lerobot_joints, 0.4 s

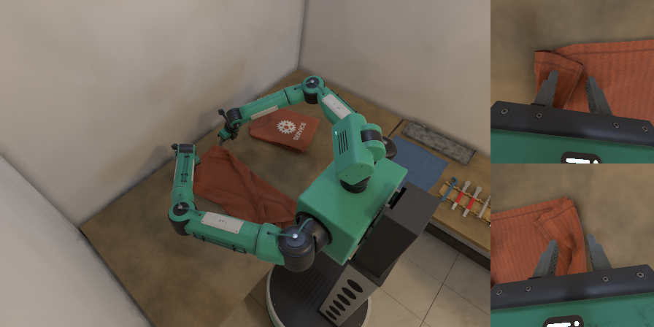R joints 96 21 -111 77 -96 57 59, 750 -76 96, 34 10 -93, 5 -99 -9, 42. L joints 80 24 -92 66 77 -69 -146, 774 158 37, 23 -4 -97, -18 -98 0, 42. Torso joints 608. Base. Camera -82 602 1242, 44 -44 -78, -73 -68 -3
{"right_j1.pos": 95.9, "right_j2.pos": 20.6, "right_j3.pos": -111.1, "right_j4.pos": 77.4, "right_j5.pos": -95.6, "right_j6.pos": 56.7, "right_j7.pos": 59.3, "right_grip.pos": 39, "left_j1.pos": 80.4, "left_j2.pos": 24.2, "left_j3.pos": -92.2, "left_j4.pos": 65.6, "left_j5.pos": 76.8, "left_j6.pos": -69.5, "left_j7.pos": -146.5, "left_grip.pos": 38, "t1.pos": 607.6, "forward.pos": 0.0, "left.pos": 0.0, "turn_left.pos": 0.0}

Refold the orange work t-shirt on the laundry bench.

{"right_j1.pos": 96.6, "right_j2.pos": 21.6, "right_j3.pos": -111.8, "right_j4.pos": 77.3, "right_j5.pos": -93.9, "right_j6.pos": 56.1, "right_j7.pos": 57.4, "right_grip.pos": 36, "left_j1.pos": 79.2, "left_j2.pos": 22.2, "left_j3.pos": -92.1, "left_j4.pos": 61.6, "left_j5.pos": 78.0, "left_j6.pos": -69.6, "left_j7.pos": -150.8, "left_grip.pos": 31, "t1.pos": 606.6, "forward.pos": 0.0, "left.pos": 0.0, "turn_left.pos": 0.0}
